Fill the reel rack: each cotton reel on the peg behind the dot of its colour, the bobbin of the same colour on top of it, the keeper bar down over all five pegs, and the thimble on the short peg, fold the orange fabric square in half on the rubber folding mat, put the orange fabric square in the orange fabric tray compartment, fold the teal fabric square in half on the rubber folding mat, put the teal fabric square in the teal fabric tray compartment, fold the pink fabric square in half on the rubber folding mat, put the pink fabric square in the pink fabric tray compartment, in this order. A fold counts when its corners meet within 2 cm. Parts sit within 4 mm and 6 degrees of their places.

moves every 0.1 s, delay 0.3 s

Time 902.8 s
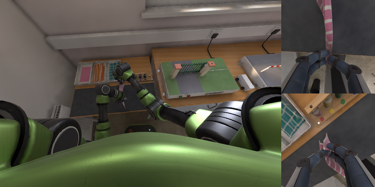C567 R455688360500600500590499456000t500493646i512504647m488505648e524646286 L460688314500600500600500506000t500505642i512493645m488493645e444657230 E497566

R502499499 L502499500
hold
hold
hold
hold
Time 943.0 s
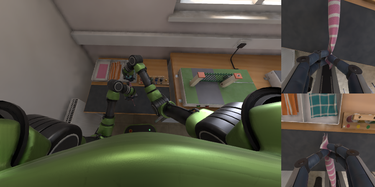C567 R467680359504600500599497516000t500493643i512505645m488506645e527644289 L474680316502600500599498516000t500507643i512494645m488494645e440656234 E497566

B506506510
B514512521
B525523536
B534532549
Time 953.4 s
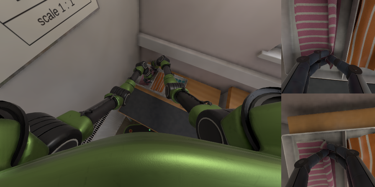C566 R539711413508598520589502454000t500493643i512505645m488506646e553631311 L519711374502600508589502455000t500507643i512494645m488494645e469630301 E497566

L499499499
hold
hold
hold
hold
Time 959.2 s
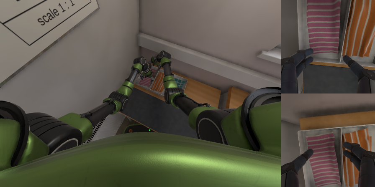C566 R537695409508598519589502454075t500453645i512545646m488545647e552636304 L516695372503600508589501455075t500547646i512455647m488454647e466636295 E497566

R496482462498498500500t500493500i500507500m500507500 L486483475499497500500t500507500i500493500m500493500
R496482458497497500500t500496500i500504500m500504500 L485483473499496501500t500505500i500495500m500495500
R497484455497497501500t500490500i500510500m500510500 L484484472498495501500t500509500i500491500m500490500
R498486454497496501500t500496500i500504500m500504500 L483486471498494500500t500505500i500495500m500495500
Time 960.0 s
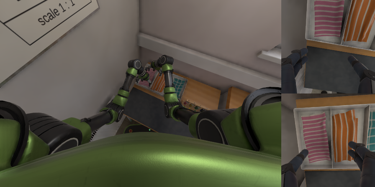C566 R534684384506598516591501459101t500441646i512558647m488558647e552648285 L507685356502600507592501462101t500560646i512441647m488441647e459645281 E497566

R501494453495495501500t500491500i500509500m500509500 L482494470498492501500t500508500i500491500m500492500
R501494452496495500500t500495500i500505500m500504500 L482494470498492501500t500504500i500496500m500496500
R500493452496495501500t500495500i500505500m500504500 L482494470498492501500t500505500i500495500m500495500
R500493452495495501500 L482493469499492500500
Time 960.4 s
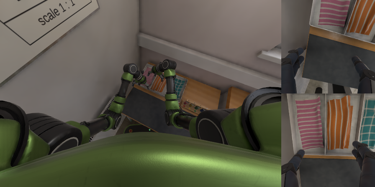C566 R534681368504599512594501465121t500431646i512568647m488569647e553651274 L500682345501600505596500471120t500569646i512432647m488432647e455650271 E497566

R500493453495495501500 L482493469499492500500i500499500
R500494453496495501500 L482493469498492500500
R500494453496496501500 L483493469498492500500
R501494453496496500500 L483493469498493500500
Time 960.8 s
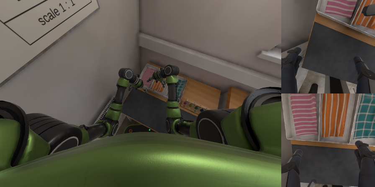C566 R534679349502600507596500471127t500425646i512575647m488574647e554654259 L493679333500600503598500482126t500575646i512426646m488426647e449654258 E497566

R501494455496496500500 L484493470499494500500
R500495457497497500500 L484494472499495501500
R500495463497498501500 L486495476499496501500
R500496469498498501500 L488496481499497500500
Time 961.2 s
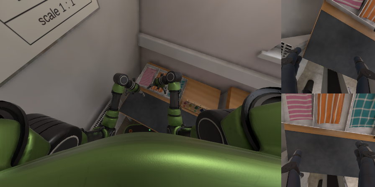C566 R535677334501600503597500476127t500425646i512575647m488574647e555655250 L488677324500600502600500490126t500575646i512426647m488426647e447655250 E497566

R500496476 L491497485499498500500
R500497482499499500500 L494498489
R500498489 L497499493
hold
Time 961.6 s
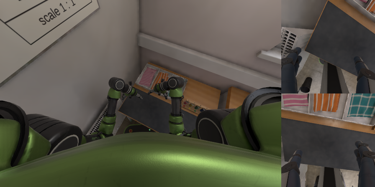C567 R536676321500600500598500479127t500425646i512575647m488574647e557655238 L484676316500600500600500496126t500575646i512426647m488426647e445655241 E497566

hold
hold
hold
hold
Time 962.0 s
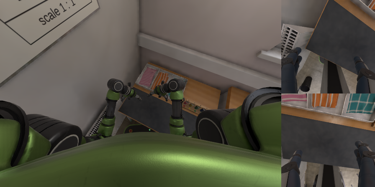C567 R536675318500600500598500479127t500425646i512575647m488574647e557655236 L484676314500600500600500496126t500575646i512426647m488426647e445655239 E497566

R500500499
L500500499500499500500
hold
hold
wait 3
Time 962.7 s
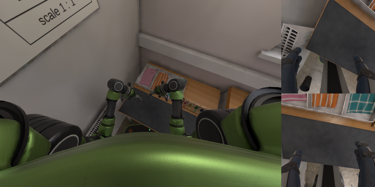C566 R535675318500600500598500479127t500425646i512575647m488574647e555654236 L482675314500600500600500497126t500575646i512426647m488426647e443655239 E497566

hold
hold
hold
hold
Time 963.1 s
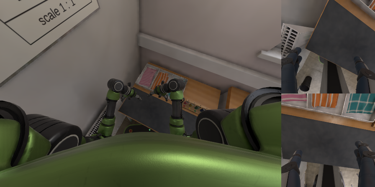C566 R535675318500600500598500479127t500425646i512575647m488574647e555654236 L482675314500600500600500497126t500575646i512426647m488426647e443655239 E497566

hold
hold
hold
hold
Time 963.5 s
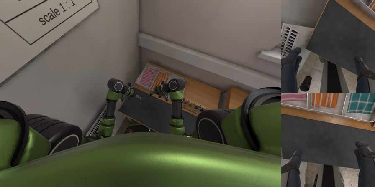C566 R535675318500600500598500479127t500425646i512575647m488574647e555654236 L482675314500600500600500497126t500575646i512426647m488426647e443655239 E497566

done
